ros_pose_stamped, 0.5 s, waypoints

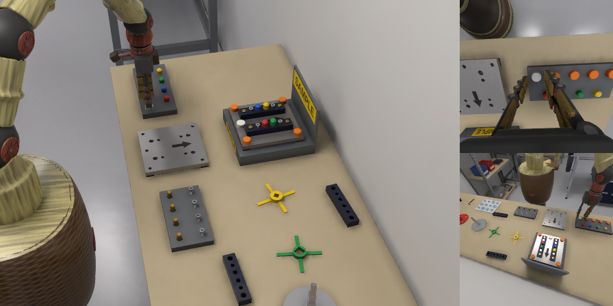R 411 490 66, 1 1 -100, 0 100 1, 38. Base. Camera 308 -1055 1298, 17 70 -69, 97 -23 0
pose: {position: {x: 0.4109, y: 0.4905, z: 0.0665}, orientation: {x: -0.001, y: 1.000, z: 0.003, w: 0.004}}
gripper: {position: 0.0382}
base: {forward: 0.0000, left: 0.0000, turn_left: 0.000}

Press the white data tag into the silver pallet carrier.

pose: {position: {x: 0.4113, y: 0.4898, z: 0.0527}, orientation: {x: 0.000, y: 1.000, z: -0.001, w: 0.000}}
base: {forward: 0.0000, left: -0.0004, turn_left: 0.001}
